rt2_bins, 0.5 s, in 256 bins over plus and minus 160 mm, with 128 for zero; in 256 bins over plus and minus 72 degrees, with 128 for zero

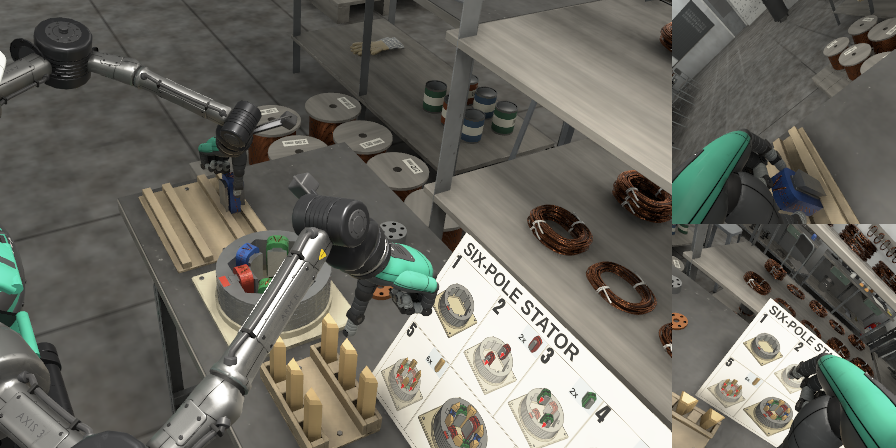R 535 -338 1075, 0 0 -100, 100 0 0, 72, tips 15 -12 123, 15 106 124, 6 44 75, -10 40 66, -21 39 59. L 554 275 882, 0 1 -100, 0 -100 -1, 32, tips 15 -14 125, 15 -79 125, 7 -43 74, -10 -40 66, -21 -39 59. Camera 132 -879 1742, 39 68 -62, 88 -47 4

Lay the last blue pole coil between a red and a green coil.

0 128 128 128 128 128 128 65 128 128 128 128 128 128 128 128 128 128 128 128 128 128 128 129 128 127 128 128 128 214 128 119 128 128 138 128 128 128 128 128 128 128 128 128 128
